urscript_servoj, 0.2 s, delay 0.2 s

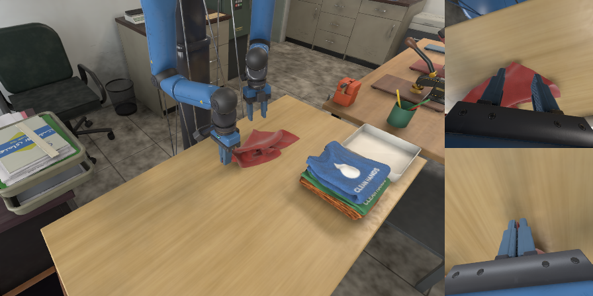R joints -1 -15 120 0 -103 -85, 347 -213 51, 4 0 -100, -100 8 -4, 6. L joints -51 -17 126 -6 -104 24, 262 30 76, 13 0 -99, 41 91 6, 46. Torso joints 724. Base. Camera 801 -631 650, -56 50 -66, 66 75 0
servoj([-0.0102, -0.2637, 2.0935, 0.0014, -1.7890, -1.4786]) # right
rq_move(238) # right
servoj([-0.8827, -0.2988, 2.1958, -0.1049, -1.8166, 0.4220]) # left
rq_move(131) # left
set_torso([0.724])
set_base([0.000, 0.000, 0.0000])

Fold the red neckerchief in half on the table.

servoj([-0.0090, -0.2627, 2.0921, 0.0018, -1.7890, -1.4798]) # right
rq_move(250) # right
servoj([-0.8508, -0.2722, 2.1317, -0.0745, -1.8001, 0.4437]) # left
rq_move(117) # left
set_base([0.000, 0.000, 0.0003])
